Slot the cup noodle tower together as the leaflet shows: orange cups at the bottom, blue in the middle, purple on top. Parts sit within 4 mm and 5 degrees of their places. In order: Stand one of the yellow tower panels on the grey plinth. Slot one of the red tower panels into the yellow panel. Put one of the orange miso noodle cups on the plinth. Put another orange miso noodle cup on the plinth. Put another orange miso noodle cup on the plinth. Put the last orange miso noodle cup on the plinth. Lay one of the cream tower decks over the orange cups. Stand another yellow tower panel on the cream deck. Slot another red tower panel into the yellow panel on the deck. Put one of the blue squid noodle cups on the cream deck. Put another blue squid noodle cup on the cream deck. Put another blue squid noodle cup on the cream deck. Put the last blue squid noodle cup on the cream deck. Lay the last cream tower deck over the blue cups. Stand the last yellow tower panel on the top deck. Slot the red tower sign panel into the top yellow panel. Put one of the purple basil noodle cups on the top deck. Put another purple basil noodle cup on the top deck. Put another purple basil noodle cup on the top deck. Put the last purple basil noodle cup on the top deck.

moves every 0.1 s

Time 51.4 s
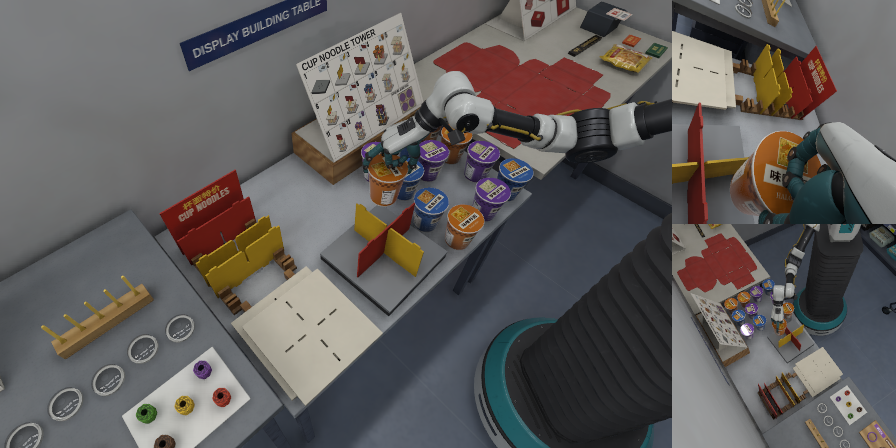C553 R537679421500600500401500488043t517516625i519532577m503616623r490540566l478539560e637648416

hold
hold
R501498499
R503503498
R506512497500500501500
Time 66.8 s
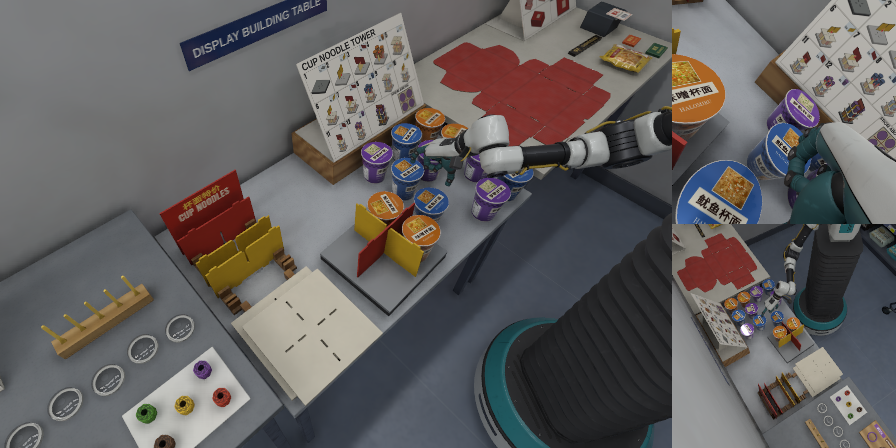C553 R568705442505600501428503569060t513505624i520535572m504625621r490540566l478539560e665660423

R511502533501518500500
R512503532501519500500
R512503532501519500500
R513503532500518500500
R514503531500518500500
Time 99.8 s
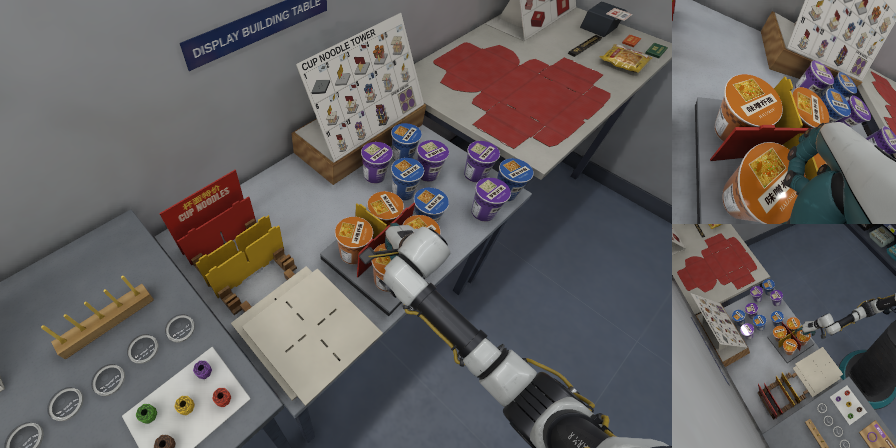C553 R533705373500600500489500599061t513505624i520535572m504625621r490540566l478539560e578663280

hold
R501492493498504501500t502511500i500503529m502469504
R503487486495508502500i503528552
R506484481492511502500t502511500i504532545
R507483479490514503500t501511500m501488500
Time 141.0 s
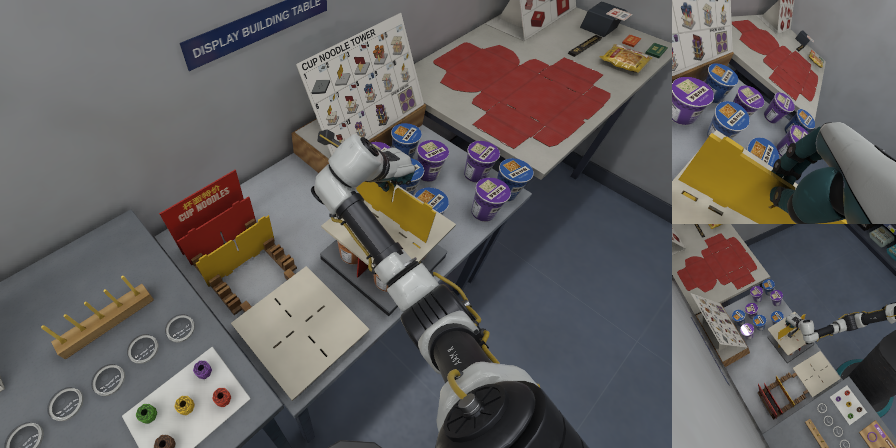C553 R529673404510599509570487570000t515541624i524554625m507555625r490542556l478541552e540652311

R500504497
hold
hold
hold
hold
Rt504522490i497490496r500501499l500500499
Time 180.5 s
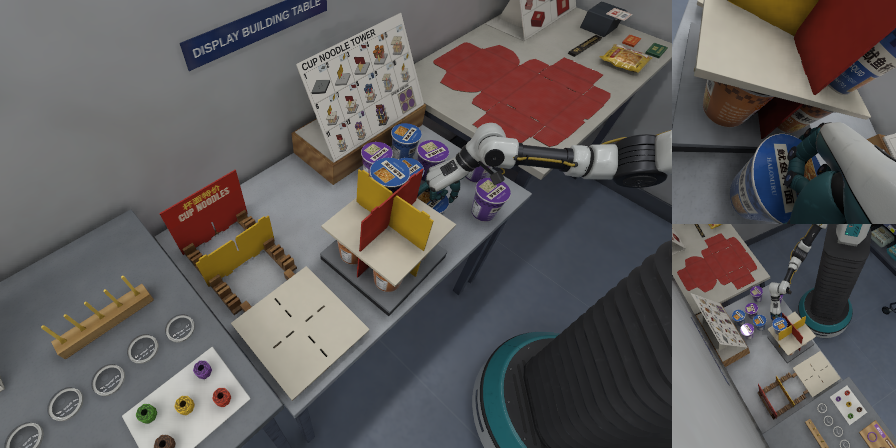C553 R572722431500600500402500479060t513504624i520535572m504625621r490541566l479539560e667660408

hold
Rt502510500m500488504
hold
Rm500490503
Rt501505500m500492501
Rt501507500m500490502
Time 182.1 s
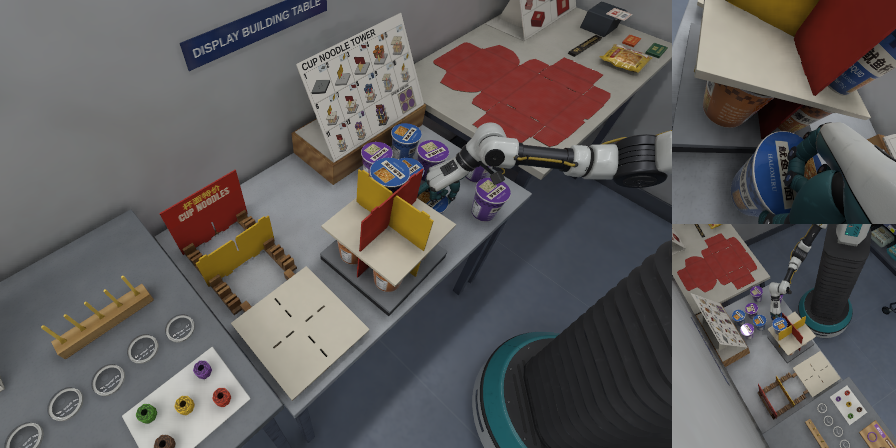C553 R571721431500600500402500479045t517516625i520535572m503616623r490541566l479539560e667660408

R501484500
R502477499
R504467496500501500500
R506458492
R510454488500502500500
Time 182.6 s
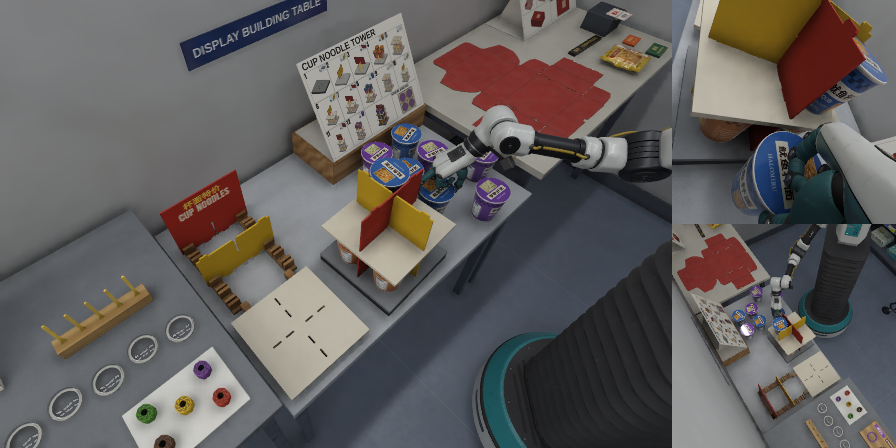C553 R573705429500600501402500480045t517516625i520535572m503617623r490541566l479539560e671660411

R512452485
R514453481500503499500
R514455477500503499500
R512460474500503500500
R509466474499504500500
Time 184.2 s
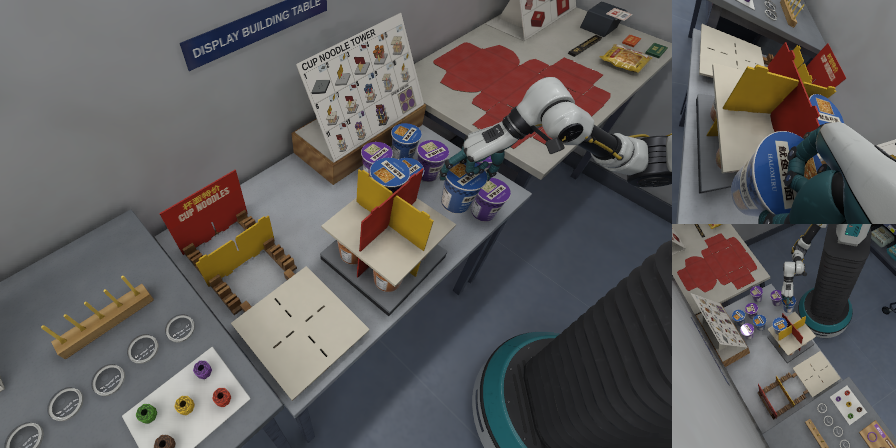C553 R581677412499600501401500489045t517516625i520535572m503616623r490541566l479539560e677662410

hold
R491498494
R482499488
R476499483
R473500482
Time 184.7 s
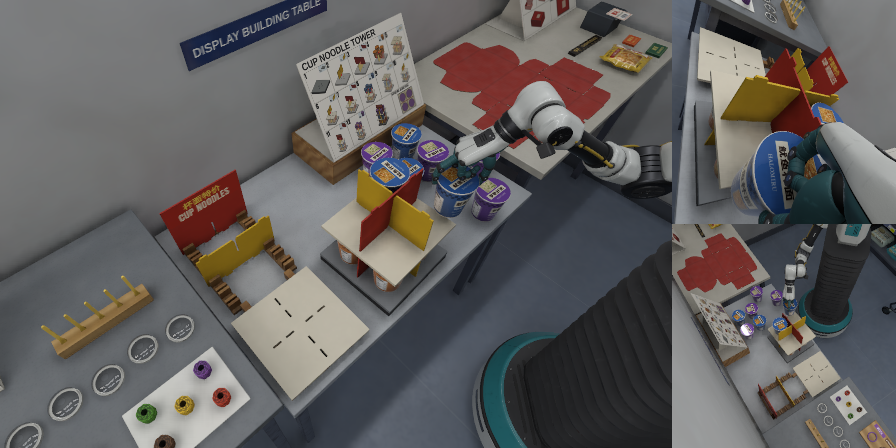C553 R575677408500600500401500489045t517516625i520535572m503616623r490541566l479539560e668663401

R472500483500499500500
R473500484
R475502484
R480505486
R489508491
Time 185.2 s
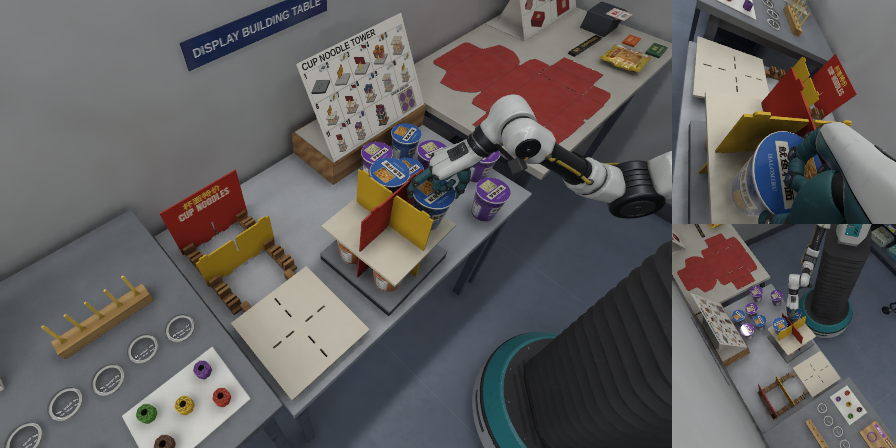C553 R560679400500600500401500488045t517516625i520535572m503616623r490541566l479539560e655661388

R497509496
R501506499
hold
R501499499
hold
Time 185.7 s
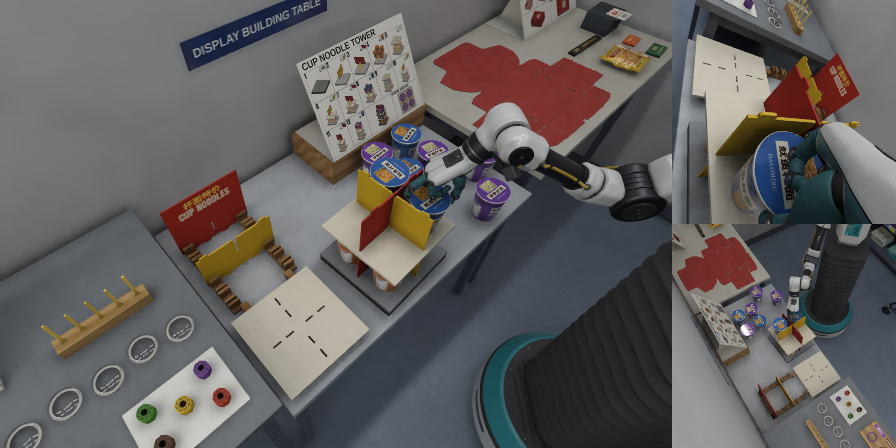C553 R559682399500600500401500488044t517516625i520535572m503617623r490541566l479539560e655661386

hold
hold
Rt496484499m500511496
Rt495479499m500514494
Rt496479498m500515493
Rt498493499m500505498
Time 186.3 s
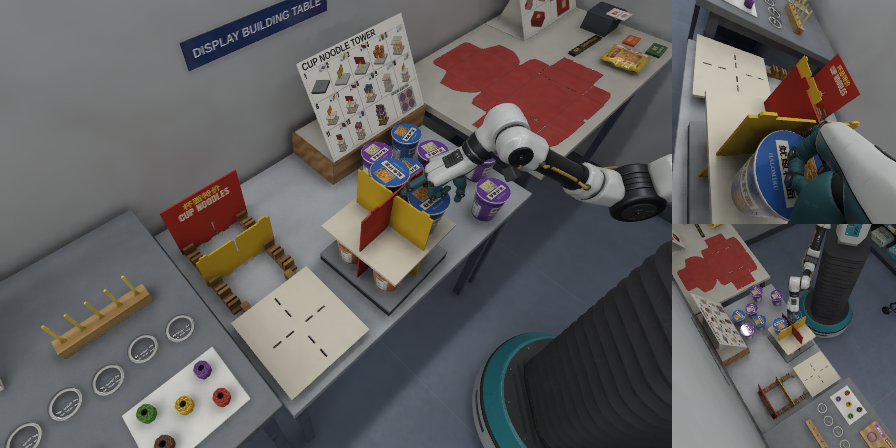C553 R559682399500600500401500488072t512496623i520535572m503631617r490541566l479539560e655661386

Rt500504500m501497502
Rt501508501m501494504
Rm501495503
Rt500503500
Rt500502500
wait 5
R502498499
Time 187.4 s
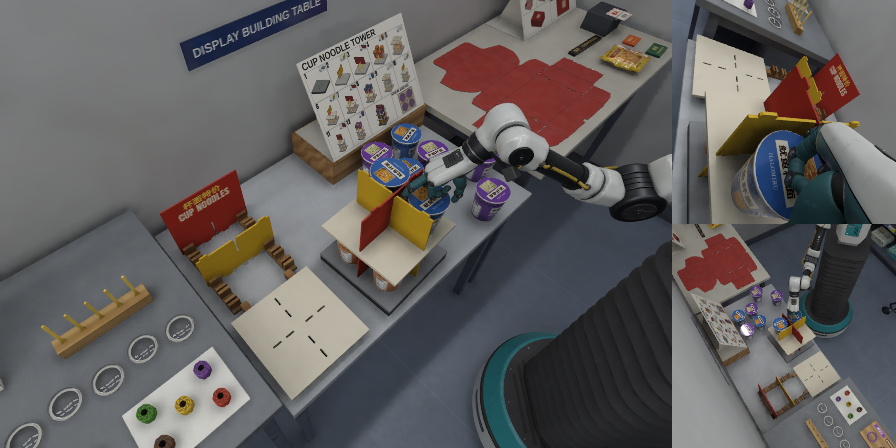C553 R559682399500600500401500488061t513504624i520535572m504625621r490541566l479539560e655661386

hold
hold
hold
R501494499
R501488499
R501480500
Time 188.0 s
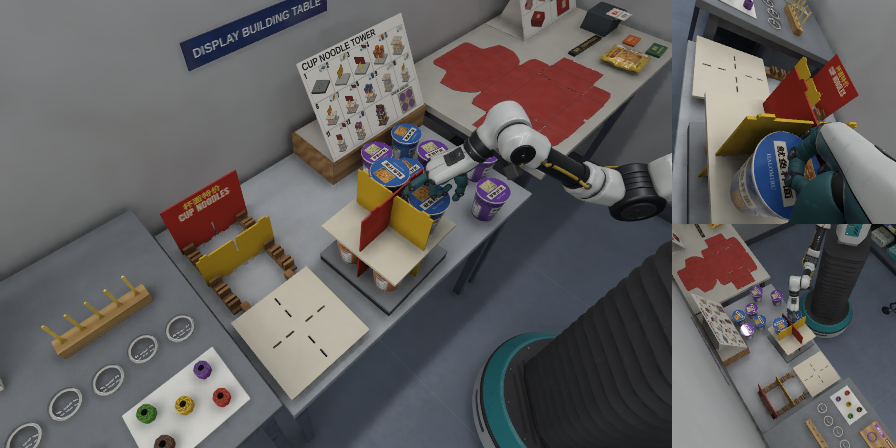C553 R560680399500600500401500488061t513504624i520535572m504625621r490541566l479539560e655661387

R502475503500501501500
R506473516500504503500
R511476530501508505500
R516491541501510505500
R519509543501511503500
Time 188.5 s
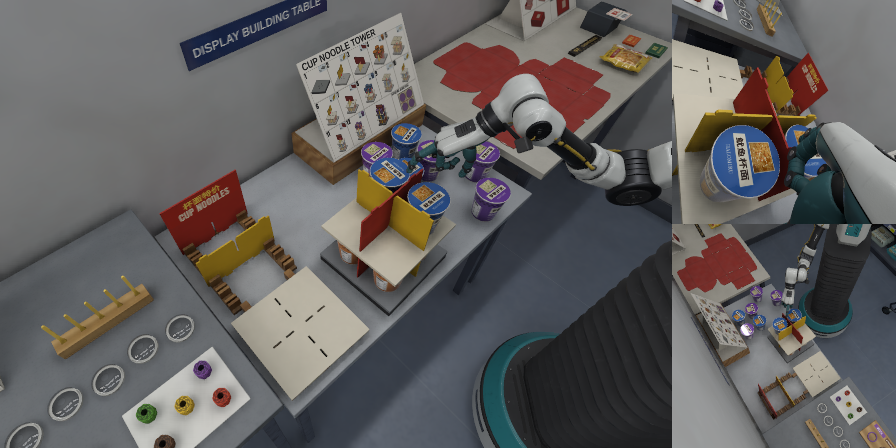C553 R563670411494600502400494498061t513504624i520535572m504625621r490541566l479539560e659660398

R524522539501511501500
R528529532501510500500
R531533525500509499500
R533536521499508498500
R533536520499508497500
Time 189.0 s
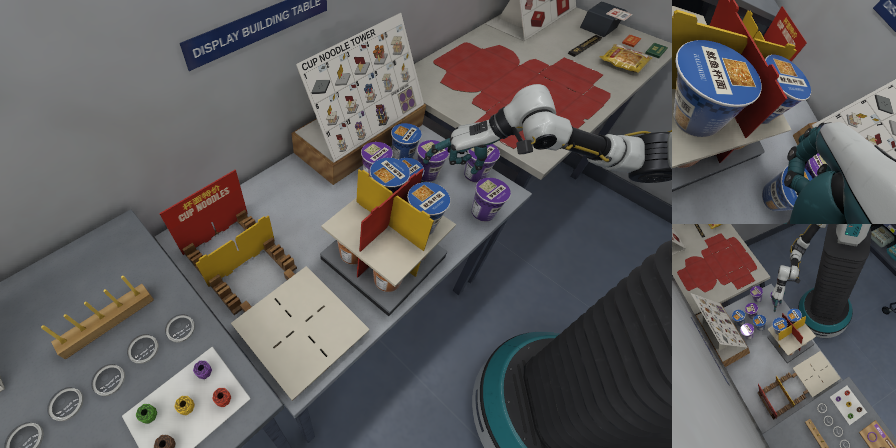C553 R578686429495600503401494516061t513504624i520535572m504625621r490541566l479539560e680661413

R533536520499508497500
R532534519499507498500
R531532518499507498500
R524525514499506498500
R515516509499504499500
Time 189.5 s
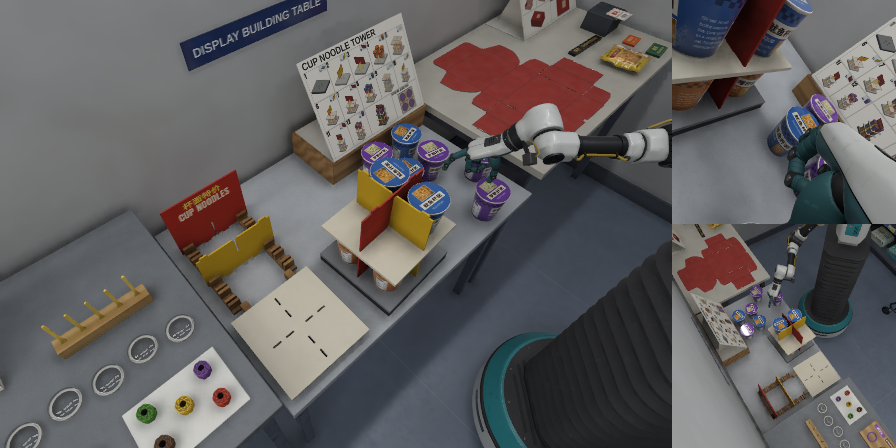C553 R594703439499600501404499529061t513504624i520535572m504625621r490541566l479539560e697658420

R507508504
R502501500
hold
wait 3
R499499499
hold
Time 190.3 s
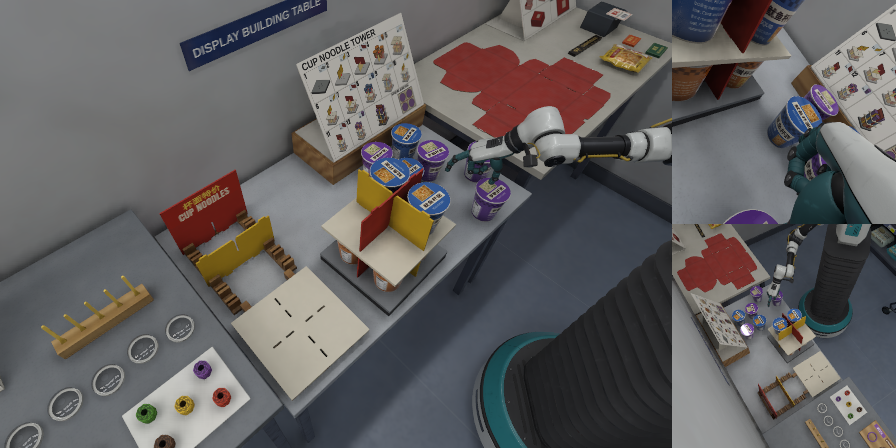C553 R596707440500600500405500531061t513504624i520535572m504625621r490541566l479539560e699658421

hold
hold
B500498502
B502491507
B504481514
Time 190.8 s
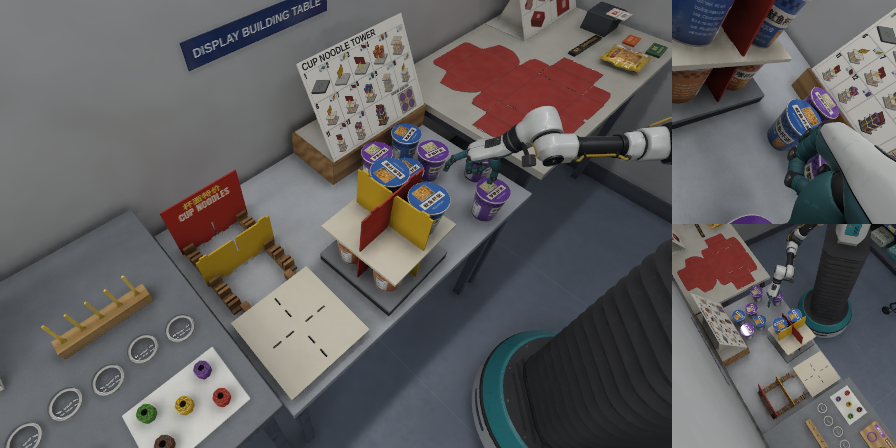C553 R595706441499600501404499529061t513504624i520535572m504625621r490541566l479539560e698658422

B505471521
B506463527
B508457531
B509454534
B510451536
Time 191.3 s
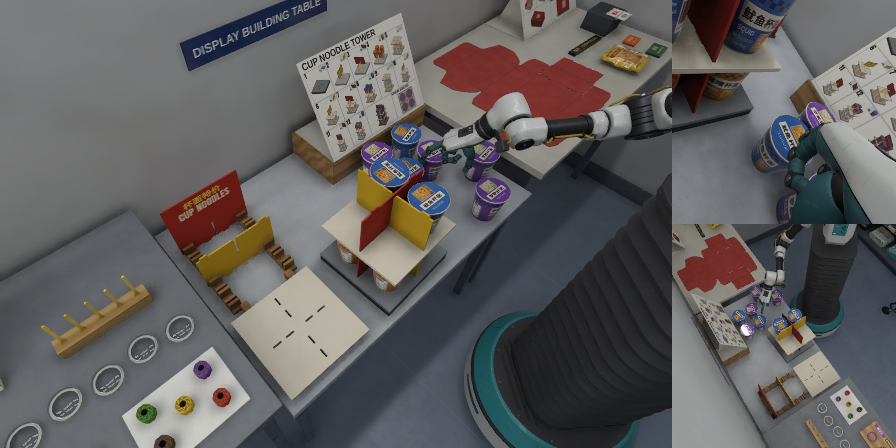C553 R581707451500600500402500520061t513504624i520535572m504625621r490541566l479539560e685658443

B510452536
B509454535
B508459531
B507465526
B505474520
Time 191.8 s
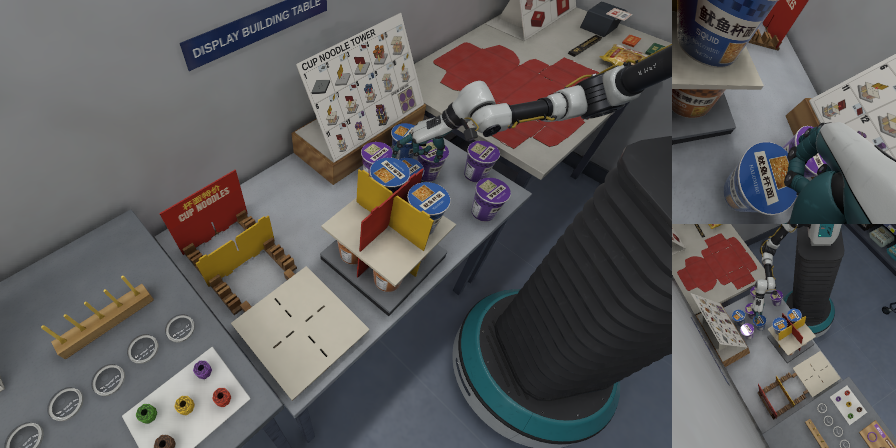C553 R561707460500600500400500507061t513504624i520535572m504625621r490541566l479539560e667658464

B503483513
B501493505
hold
hold
R500499500
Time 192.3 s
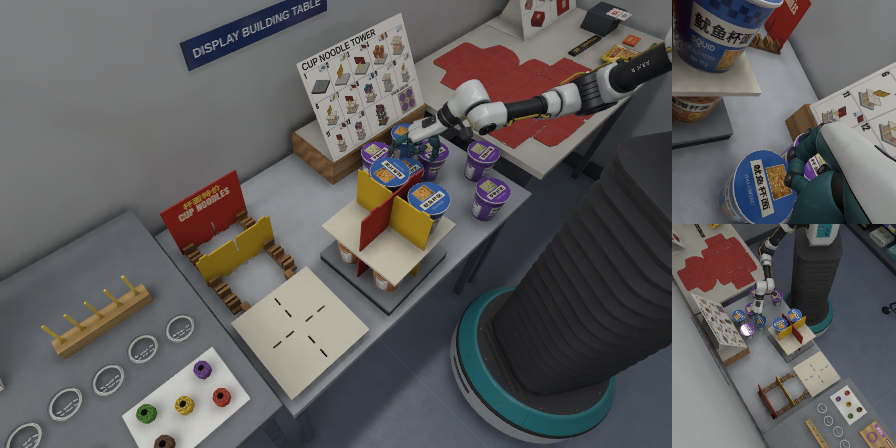C553 R559706460500600500400500505061t513504624i520535572m504625621r490541566l479539560e663658467

hold
hold
hold
hold
hold
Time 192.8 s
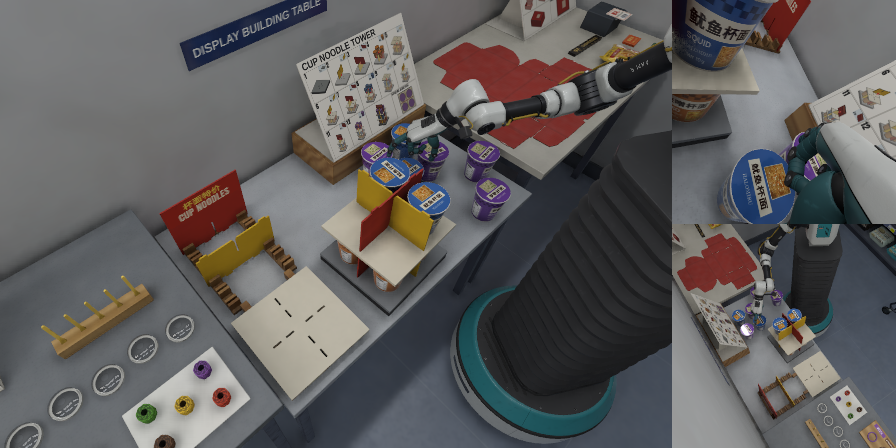C553 R558707460500600500400500505061t513504624i520535572m504625621r490541566l479539560e663658468

R500509498
R499519498
R499524498
R499523498
R500520498
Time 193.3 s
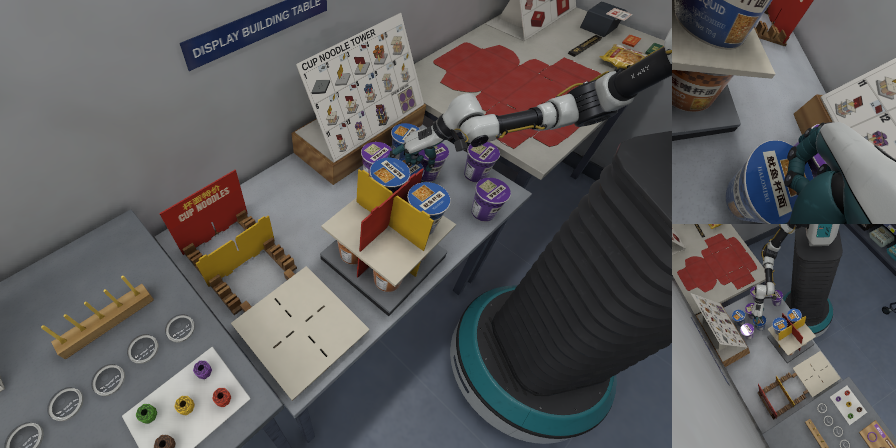C553 R558718460500600500400500505061t513504624i520535572m504625621r490541566l479539560e662662462

R501515499
R501507500
R500501499
hold
hold
Rt501509500m500491503
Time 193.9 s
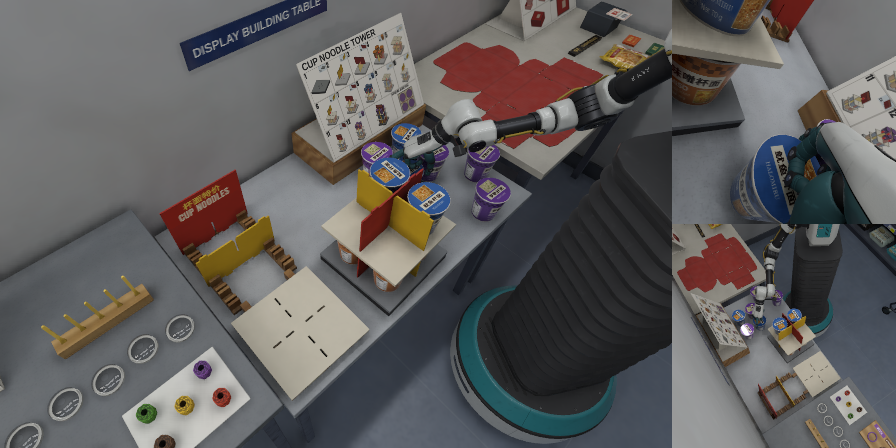C553 R558721460500600500400500505060t513505624i520535572m504625621r490541566l479539560e662663459

Rt501510500m500488504
Rt501508500m500489503
Rt501504500m500491501
Rt501507500m500489502
Rt502510500m500487502
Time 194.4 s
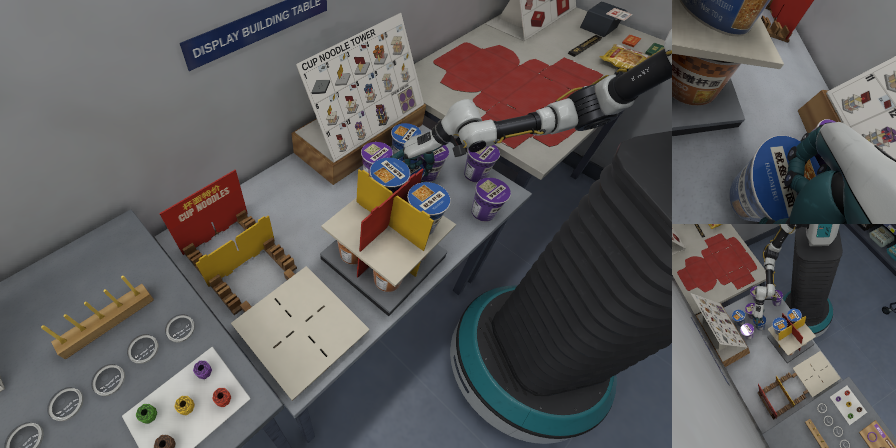C553 R558721460500600500400500505048t515511624i520535572m504613624r490541566l479539560e662663459

Rt502514500m500484503
Rt502517499
Rt501519499m501485503
Rt500521497
hold
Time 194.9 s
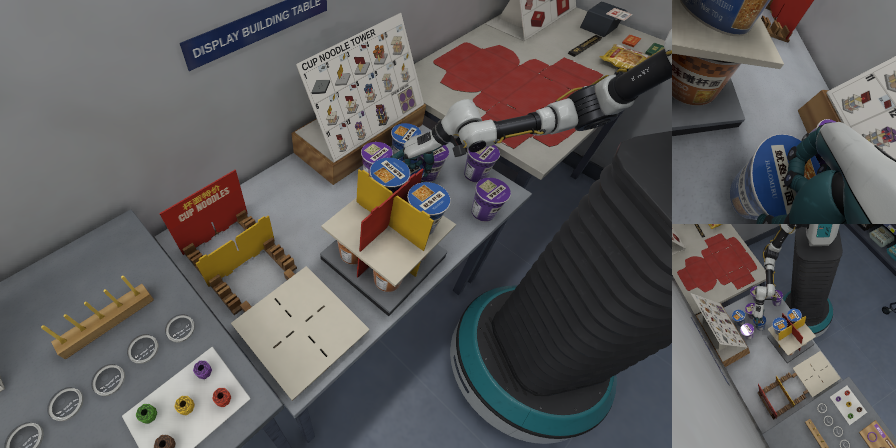C553 R558721460500600500400500505046t517513625i520535572m503613624r490541566l479539560e662663459

hold
R500496499
R500492500
R500484500
R499476499
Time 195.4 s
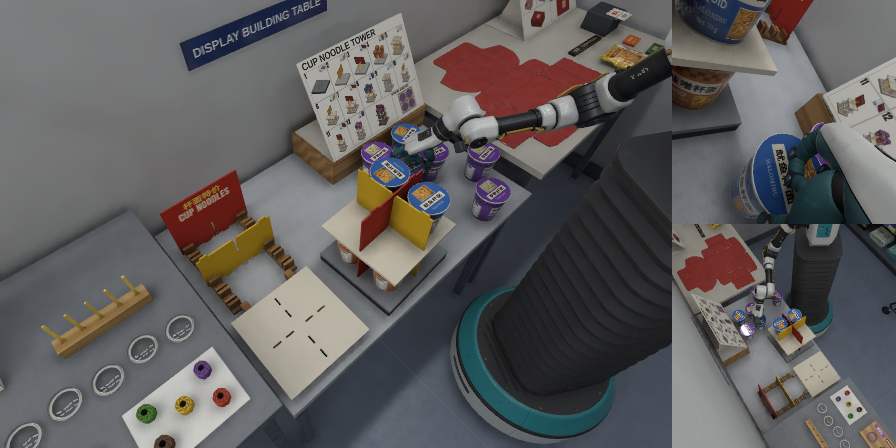C553 R558717460500600500400500505045t517515625i520535572m503614624r490541566l479539560e662662461

R493465496
R486458493
R480454492
R477452491500501500500
R475453490
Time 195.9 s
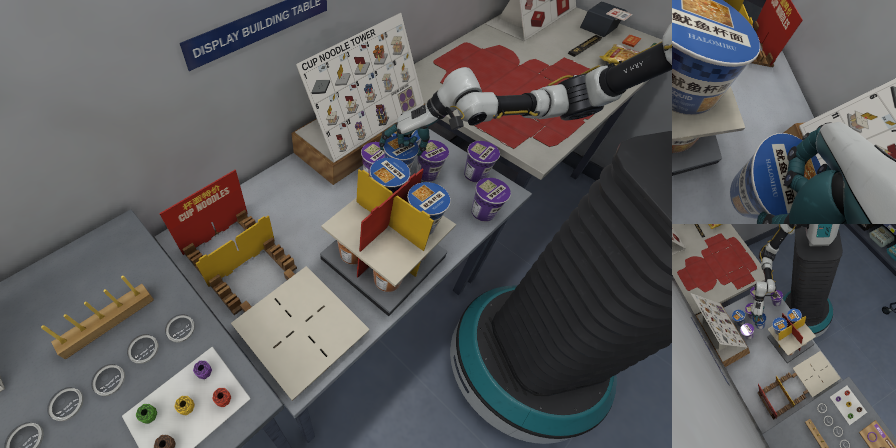C553 R548694456499600500400499506045t517515625i520535572m503614624r490541566l479539560e653659464

R474453489501501500500
R474454488501501500500
R474454487
R476454484
R477454481501500501500
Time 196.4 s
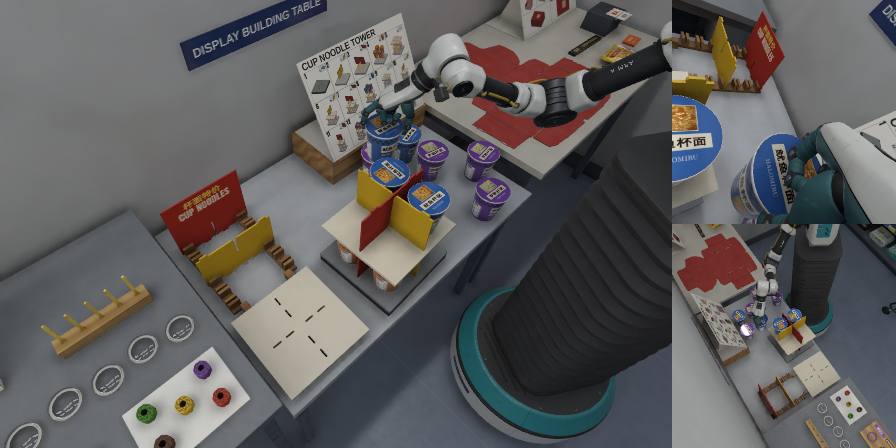C553 R534670450499600501400499507045t517515625i520535572m503614624r490541566l479539560e633656454

R478455478
R479456475501499501500
R480459471500498501500
R481463466500497501500
R484470459500497500500
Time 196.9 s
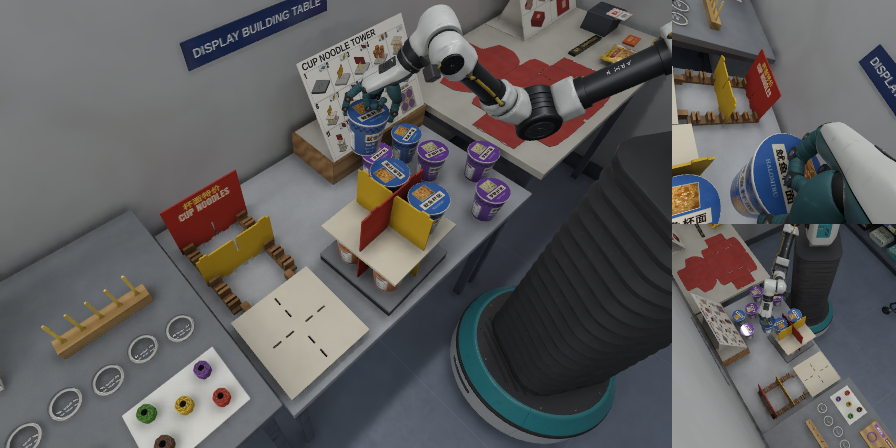C553 R522649434498600501400498504045t517515625i520535572m503614624r490541566l479539560e614648434

R487478453500496500500
R490485450500496500500
R492491448499495500500
R493498451499496500500
R494503455500496500500
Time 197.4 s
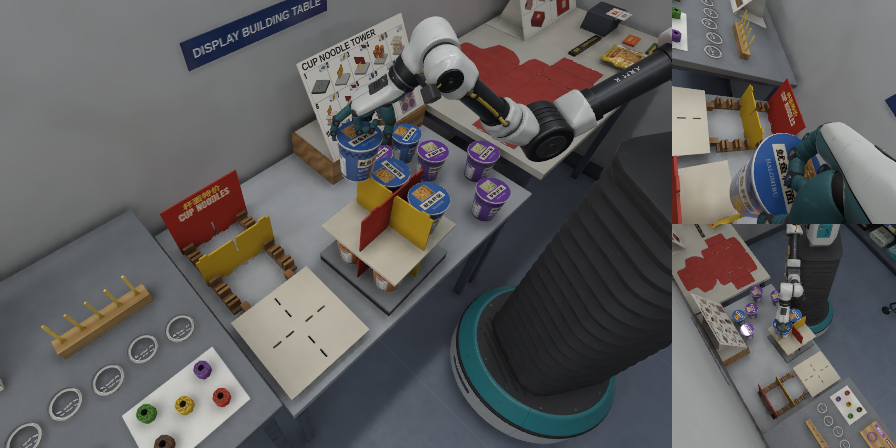C553 R517645407499600500400499496045t517515625i520535572m503614624r490541566l479539560e607641411

R496504464501497500500
R498503476500498500500
R500501488
hold
hold
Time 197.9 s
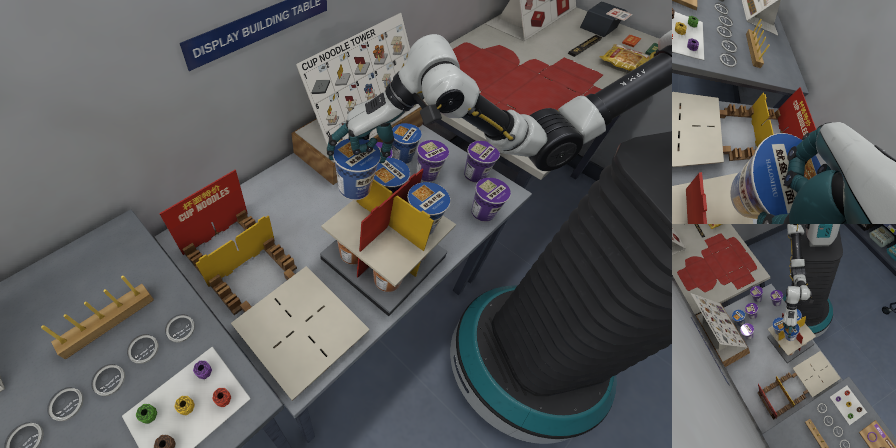C553 R516647399500600500400500493045t517515625i520535572m503614624r490541566l479539560e607639403

hold
R501498499
hold
R502504498
R504515498
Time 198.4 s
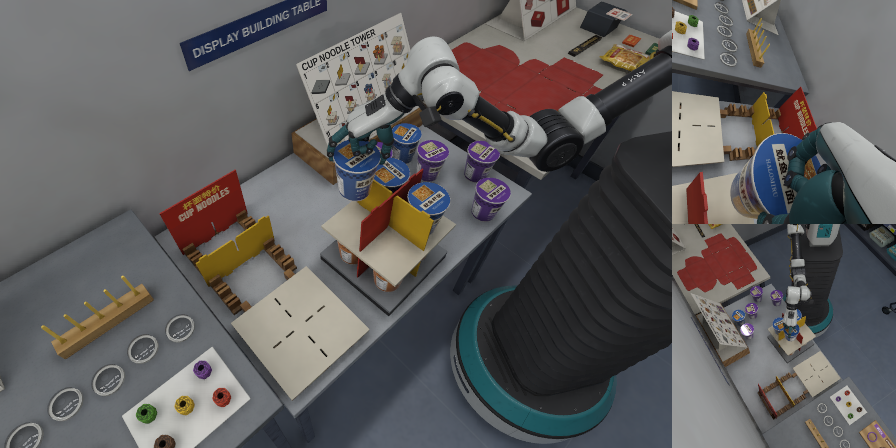C553 R516649398500600500400500493045t517515625i520535572m503614624r490541566l479539560e608640403

R505527498
R503536499
R502541499
R502543499
R502539500
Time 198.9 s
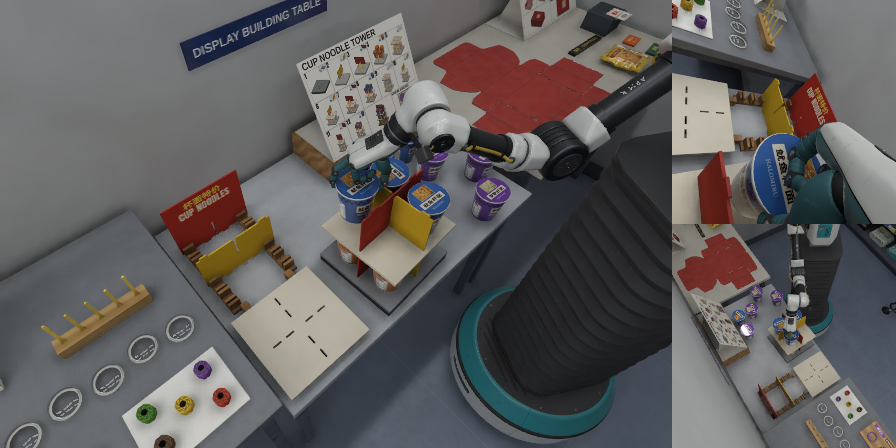C553 R517670398500600500400500493045t517515625i520535572m503614624r490541566l479539560e615648404

R502533500
R502526500
R501518499
R501510499
hold
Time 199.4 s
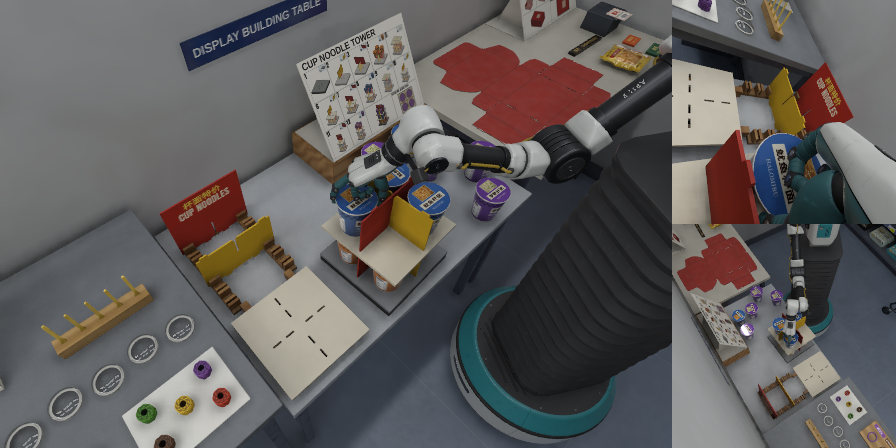C553 R517682398500600500400500494044t517515625i520535572m503614624r490541566l479539560e618651405

hold
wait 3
R502497500
hold
hold
hold
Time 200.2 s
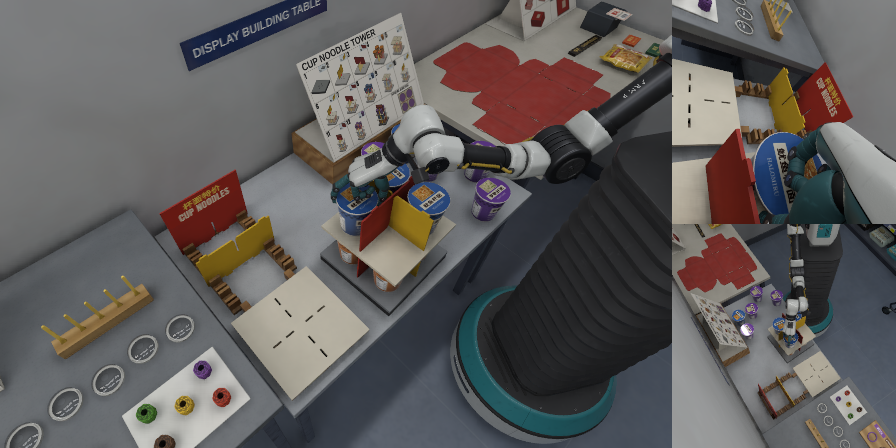C553 R517682399500600500400500493044t517515625i520535572m503614624r490541566l479539560e618652406

Rt495484499m500511496
Rt494480499m500515494
Rt495480498m500515494
Rt498492499m500507498
Rt500503500m500499502
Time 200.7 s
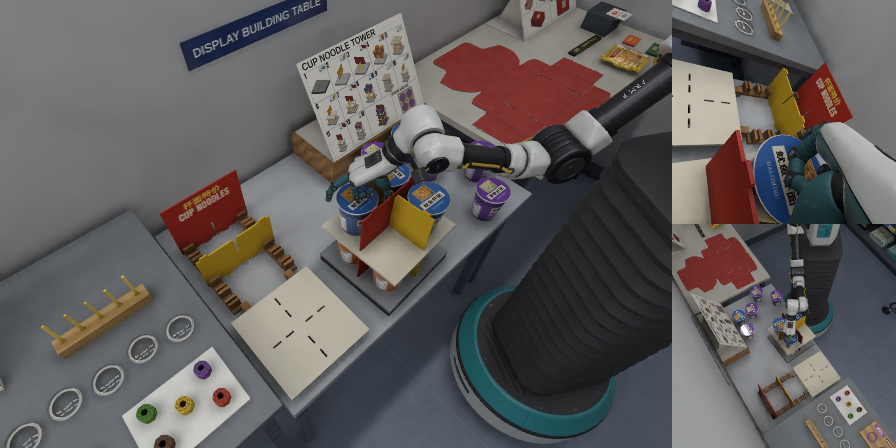C553 R517682399499600500400499494071t512496623i520535572m503630618r490541566l479539560e618652406

Rt501511501m500496503
Rt502513500
Rt501505500m501498501
Rt500499500
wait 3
Rt501510500m500491503
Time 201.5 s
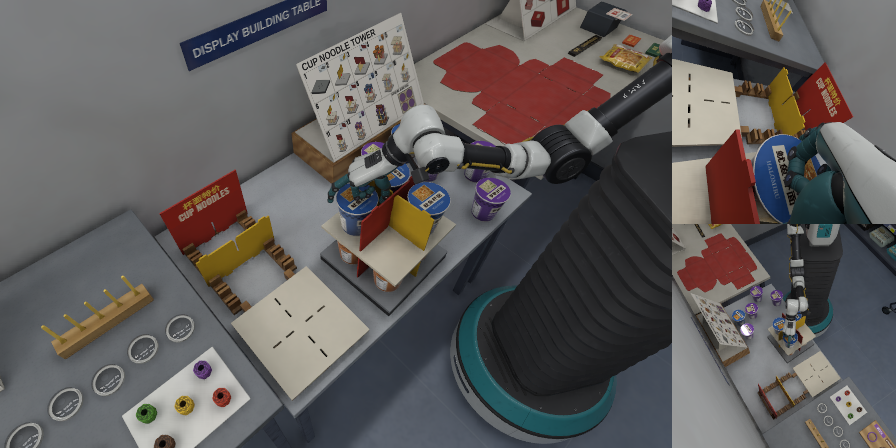C553 R517682399499600500400499494059t513505624i520535572m504625621r490541566l479539560e618652406

Rm500488504
Rm500489503
Rm500491501
Rt501505500m500489502
Rt502508500m500487502
Rt502512500m500484503
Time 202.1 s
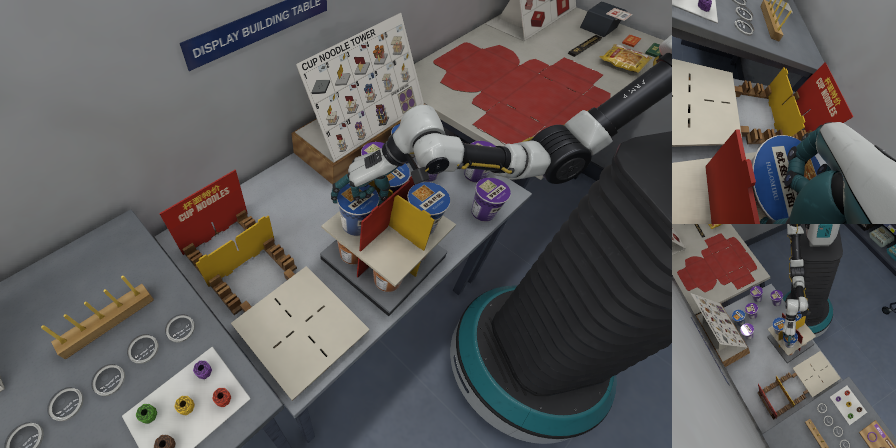C553 R517682399500600500400500494048t514511624i520535572m504613624r490541566l479539560e618652406

Rt502515500
Rt501518499m501485503
Rt501521498m502485503
hold
R501498499
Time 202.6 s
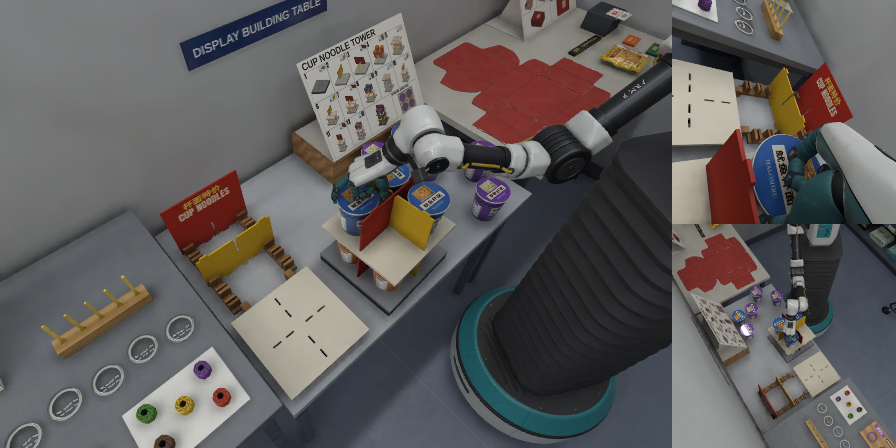C553 R517682399500600500400500494046t517513625i520535572m504612624r490541566l479539560e618652406

hold
R501497499
R501496499
R499496498
R497497498501501499500
R498499499
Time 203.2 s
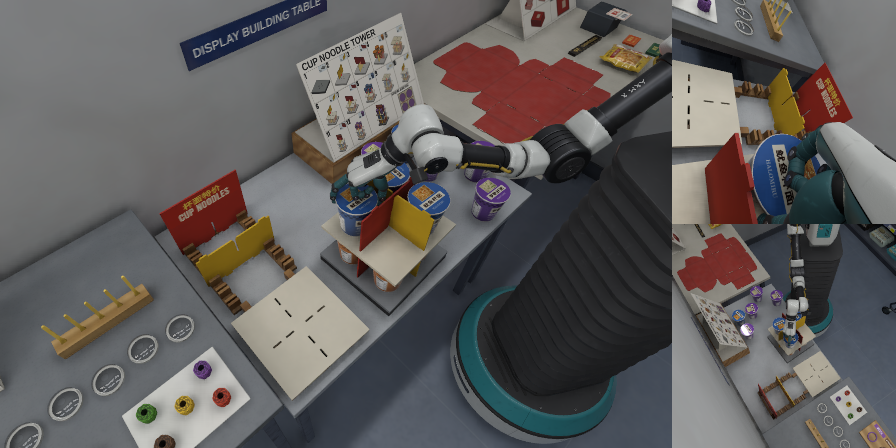C553 R516681398500600500400500494045t517513625i520535572m504612624r490541566l479539560e617651405

R500501499500500500500
hold
hold
hold
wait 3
R502499500
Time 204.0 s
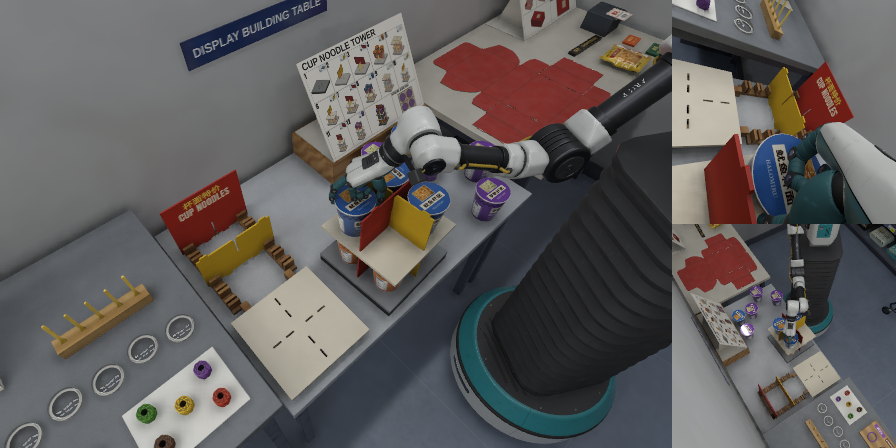C553 R516682398500600500400500494045t517513625i520535572m504613624r490541566l479539560e617650405

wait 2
R501499499
Rt497493500m500509498
Rt495480498m500515495
Rt495479498m500515494
Rt497487498m500510496
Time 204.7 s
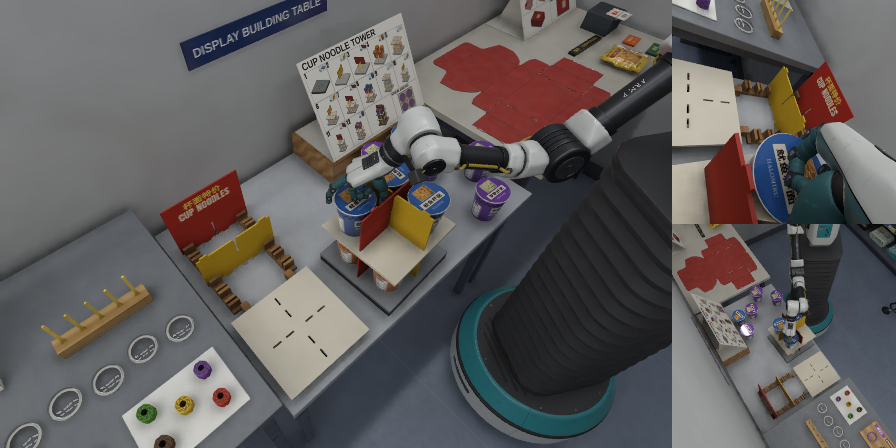C553 R516682398500600501400500494063t514501625i520535572m504624621r490541566l479539560e617651405

Rt499501500m500501500
Rt500508501m500497502
Rt501509501m500496502
hold
Rt500503500
